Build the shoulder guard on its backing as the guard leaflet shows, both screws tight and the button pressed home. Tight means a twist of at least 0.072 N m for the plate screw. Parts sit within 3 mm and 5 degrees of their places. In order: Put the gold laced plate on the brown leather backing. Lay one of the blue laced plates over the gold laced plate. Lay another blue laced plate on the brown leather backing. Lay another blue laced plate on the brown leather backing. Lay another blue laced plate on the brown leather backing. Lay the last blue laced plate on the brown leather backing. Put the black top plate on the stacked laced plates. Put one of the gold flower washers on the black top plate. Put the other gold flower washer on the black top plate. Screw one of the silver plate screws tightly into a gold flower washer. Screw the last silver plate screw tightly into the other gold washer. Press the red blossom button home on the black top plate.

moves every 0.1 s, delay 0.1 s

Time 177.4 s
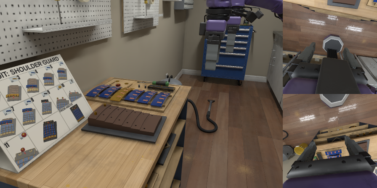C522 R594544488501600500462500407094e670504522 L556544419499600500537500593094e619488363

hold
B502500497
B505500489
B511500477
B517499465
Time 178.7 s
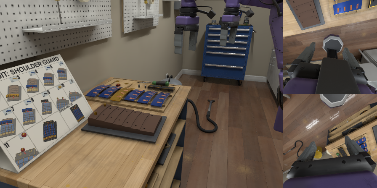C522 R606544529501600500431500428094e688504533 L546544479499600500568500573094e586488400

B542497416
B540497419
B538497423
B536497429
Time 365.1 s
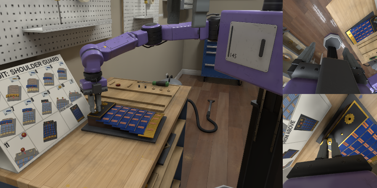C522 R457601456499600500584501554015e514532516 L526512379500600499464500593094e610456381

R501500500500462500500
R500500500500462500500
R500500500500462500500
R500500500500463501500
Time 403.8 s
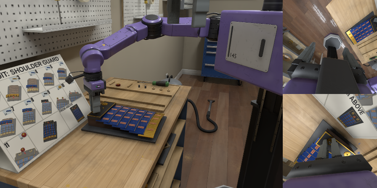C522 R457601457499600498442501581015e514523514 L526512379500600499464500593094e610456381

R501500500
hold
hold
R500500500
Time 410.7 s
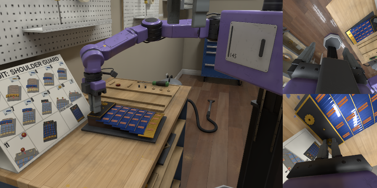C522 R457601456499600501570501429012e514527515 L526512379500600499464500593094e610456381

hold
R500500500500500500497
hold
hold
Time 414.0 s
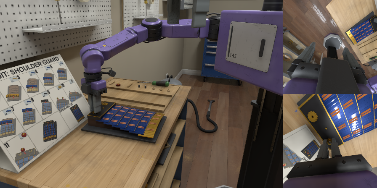C522 R456601456499600501582501443015e514526515 L526512379500600499464500593094e610456381

R501500500501463500500
R500499500500462500500
R500499500500463500500
R499499500500462500500
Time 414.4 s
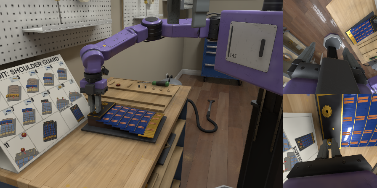C522 R457601456499600501598501481015e514526515 L526512379500600499464500593094e610456381

R500500500500463500500
R500500500500462500500
R500500500500463500500
R500500501500462500500
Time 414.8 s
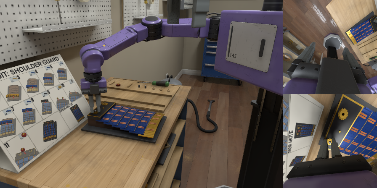C522 R457601456499600500595501532015e514525515 L526512379500600499464500593094e610456381

R500500500500463500500
R500500500501462500500
R500500500501463501500
R501500500500462501500
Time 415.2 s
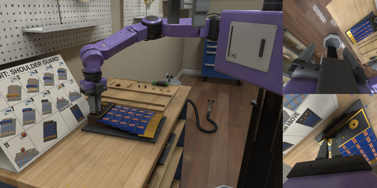C522 R457601456499600500570501571015e514524514 L526512380500600499464500593094e610456381

R501500500500463500500
R500499500500462500500
R500499500500463500500
R500499500500462500500
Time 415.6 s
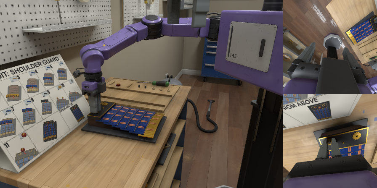C522 R457601456498600500531501595015e514524514 L526512380500600499464500593094e610456381

R500500500500463500500
R500500500501462500500
R500500500500463500500
R500500500500462500500
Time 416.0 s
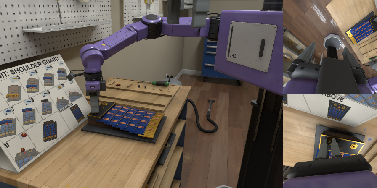C522 R457601456499600499485501599015e514523514 L526512379500600499464500593094e610456381

R500500500500463500500
R501500500501462500500
R501500500500470500500
R500500500500482500500
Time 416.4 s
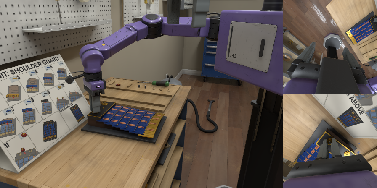C522 R457601457499600499442500581015e514523513 L526512379500600499464500593094e610456381

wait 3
R500500500500500500500
hold
hold
R500499500500500500496
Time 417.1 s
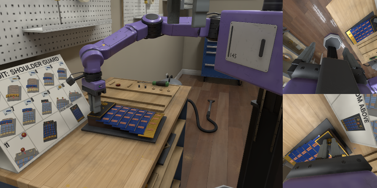C522 R457601457499600499430500571015e514523513 L526512379500600499464500593094e610456381

hold
hold
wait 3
R500500500500500500497
hold
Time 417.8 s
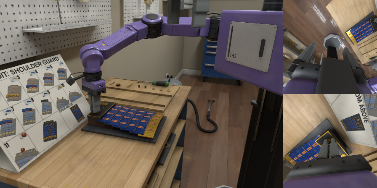C522 R457601457499600499430500571011e514522513 L526512379500600499464500593094e610456381

R500500500
hold
R500500500500500500497
hold
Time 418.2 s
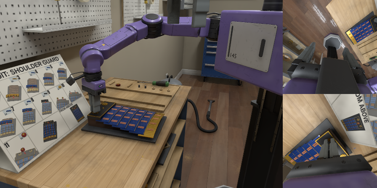C522 R457601457499600499430500571008e514522513 L526512379500600499464500593094e610456381

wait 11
R500500500500504500500
R500500500500510500500
R500500500500515500500
R500500500500518500500
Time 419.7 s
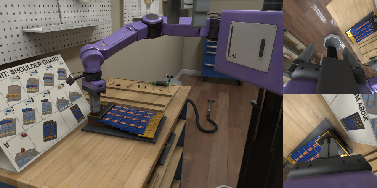C522 R457601457499600499434500575008e514522513 L526512379500600499464500593094e610456381

R500500500500519500500
R500500500500519500500
R500500500500517500500
R501500500500513500500
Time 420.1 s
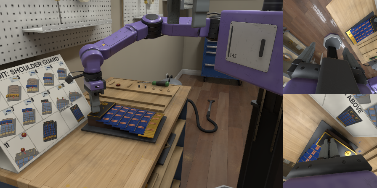C522 R457601456499600499453500588008e514523513 L526512379500600499464500593094e610456381

R501500500500509500500
R501500500500507500500
R500500500500506500500
R500500500500506500500
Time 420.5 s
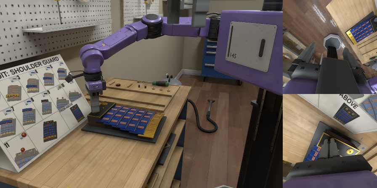C522 R457601456499600499463500593008e514523514 L526512379500600499464500593094e610456381

R500500500500506500500
R500500500500507500500
R500500500500507500500
R500500500500509500500
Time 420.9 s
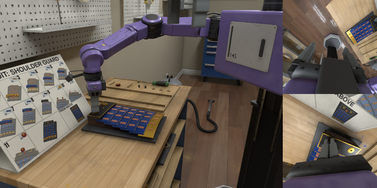C522 R457601456499600499471500596008e514523513 L526512379500600499464500593094e610456381

R500500500500512500500
R500500500500516500500
R500500500500518500500
R500500500500519500500
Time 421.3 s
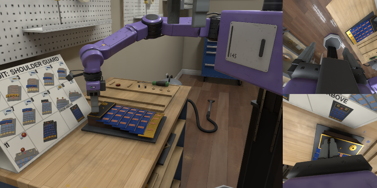C522 R457601456499600499486500599008e514523513 L526512379500600499464500593094e610456381

R501500500500519500500
R501500500500519500500
R500500500500519500500
R500500500500519500500
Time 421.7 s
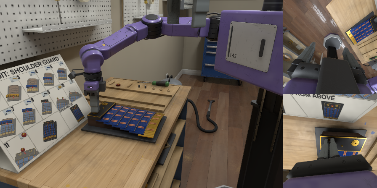C522 R457601456499600500510500600008e514523514 L526512379500600499464500593094e610456381

R500500500500515500500
R500500500500509500500
hold
hold
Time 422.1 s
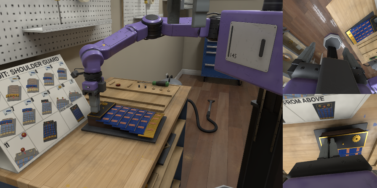C522 R457601456499600500526500597008e514523514 L526512379500600499464500593094e610456381

hold
R500500500500508500500
R500500500499521500500
R500500500499534500500
R500500500499540500500
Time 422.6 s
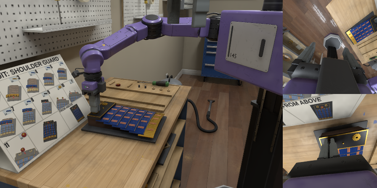C522 R457601456499600500535501594008e514523514 L526512379500600499464500593094e610456381

R500500500500541500500
R500500500500541500500
R500500500500542500500
R500500500500542500500
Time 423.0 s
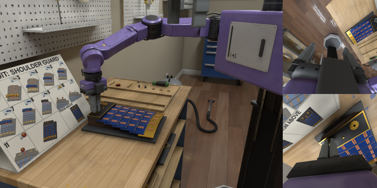C522 R457601456499600500575501566008e514524514 L526512379500600499464500593094e610456381

R500500500500542500500
R500500500500541500500
R500500500500541500500
R500500500500542500500
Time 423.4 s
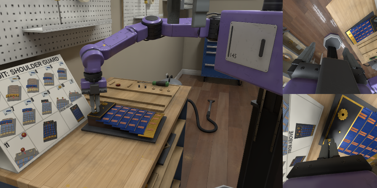C522 R457601456499600501596501526008e514524515 L526512380500600499464500593094e610456381

R500500500500542500500
R500500500500542500500
R500500500499541500500
R500500500499534500500
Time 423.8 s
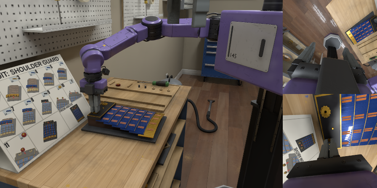C522 R457601456499600501595501470008e514525514 L526512379500600499464500593094e610456381

R500500500500520500500
R500500500500508500500
hold
hold
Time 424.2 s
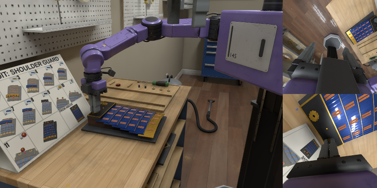C522 R457601456499600501582501442008e514526515 L526512379500600499464500593094e610456381

hold
R500500500500500500507
hold
hold
hold
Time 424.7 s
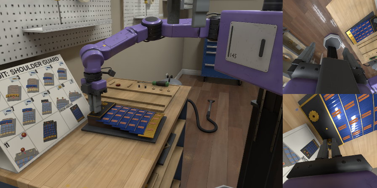C522 R457601456499600501582501442015e514526515 L526512379500600499464500593094e610456381

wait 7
R500500500500493500500
R500500500500481500500
R500500500500469500500
R500499500500464500500
R500499500500462500500
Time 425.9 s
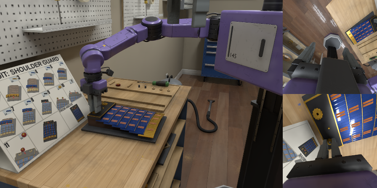C522 R457601456499600501591501458015e514525515 L526512379500600499464500593094e610456381

R500500500501463500500
R501500500501462500500
R501500500501463500500
R501500500500462500500
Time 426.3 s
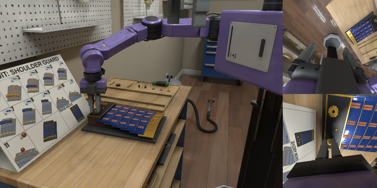C522 R457601456499600501600501504015e514525514 L526512379500600499464500593094e610456381

R500500500500463500500
R500500500500462500500
R500500500500463500500
R500500500500462500500
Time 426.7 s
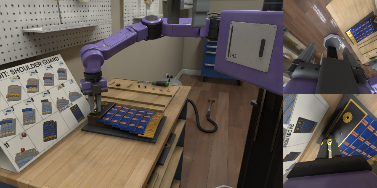C522 R457601456499600501588501548015e514524514 L526512379500600499464500593094e610456381

R500499499500463500500
R500499499500462500500
R500500500500463500500
R500500500500462500500
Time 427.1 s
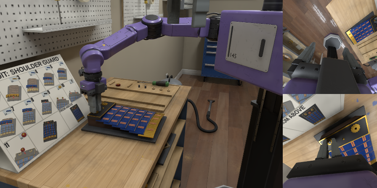C522 R457601456499600500557501582015e514523514 L526512379500600499464500593094e610456381

R499500500500463500500
R500500500500462501500
R500500501500463501500
R501500501501462500500
